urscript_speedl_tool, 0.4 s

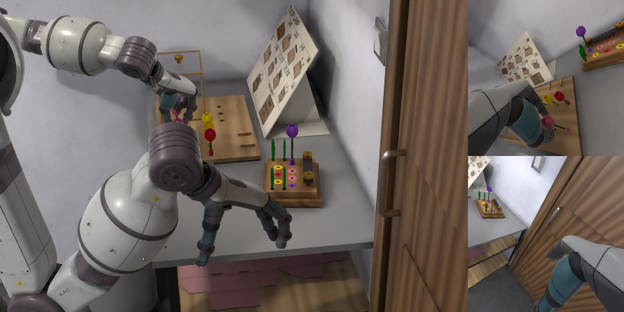R -15 810 1117, 0 100 0, 91 0 42, 119, tips 21 -13 152, 30 130 154, 6 130 155. L -182 943 1876, -12 98 16, -81 0 -59, 13, tips 21 -34 154, 23 -80 155, 9 -55 92. Base. Camera 1068, -2 49 87, 100 3 0

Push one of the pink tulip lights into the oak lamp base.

speedl(in_tool([0.000, 0.000, 0.000, 0.00, 0.00, 0.00]), a=5) # right
rq_move(0) # right
set_thumb([0.000, 0.000, 0.000]) # right
set_index([0.000, 0.000, 0.000]) # right
set_middle([0.000, 0.000, 0.000]) # right
speedl(in_tool([-0.002, 0.000, -0.009, 0.00, 0.00, 0.00]), a=5) # left
rq_move(255) # left
set_thumb([0.002, -0.022, -0.005]) # left
set_index([0.001, 0.015, -0.005]) # left
set_middle([0.000, 0.001, -0.009]) # left
set_base([0.000, 0.000, 0.000])
